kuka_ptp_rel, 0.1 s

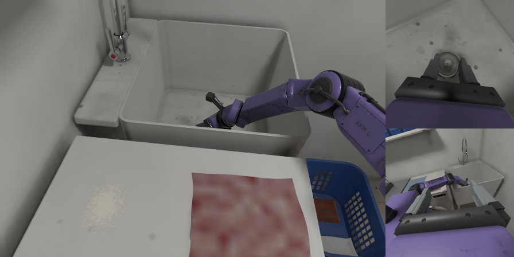R joints 110 69 115 123 139 53 -39, 345 -62 1212, 8 98 -19, 100 -8 -2, 94. L joints 92 17 -26 57 -19 1 -123, 616 615 609, 46 50 -73, 73 -68 0, 46. Torso joints 597. Camera -191 597 1396, 70 6 -71, 11 -99 3

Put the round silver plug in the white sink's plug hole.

R: PTP_REL {A1 0.00, A2 -0.05, A3 -0.02, A4 -0.04, A5 -0.03, A6 0.00, A7 0.01}
L: PTP_REL {A1 5.22, A2 1.25, A3 1.41, A4 3.03, A5 -1.33, A6 -3.36, A7 -0.69}
